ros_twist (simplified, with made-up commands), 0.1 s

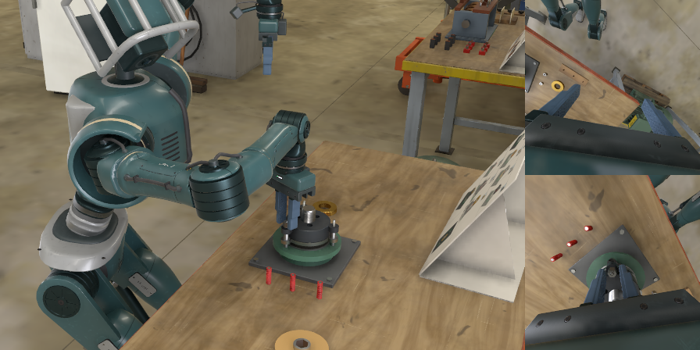R 385 -158 106, 0 0 -100, -68 74 0, 24. L 325 328 295, 0 0 -100, 0 100 0, 110. Base. Camera 371 -1418 822, -3 90 -44, 100 4 2

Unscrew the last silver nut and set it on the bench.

right_twist: {linear: {x: 0.003, y: -0.004, z: 0.009}, angular: {x: 0.00, y: 0.00, z: -2.23}}
right_gripper: {position: 0.024}
left_twist: {linear: {x: 0.000, y: 0.000, z: 0.000}, angular: {x: 0.00, y: 0.00, z: 0.00}}
left_gripper: {position: 0.110}
cmd_vel: {linear: {x: 0.000, y: 0.000}, angular: {z: 0.00}}
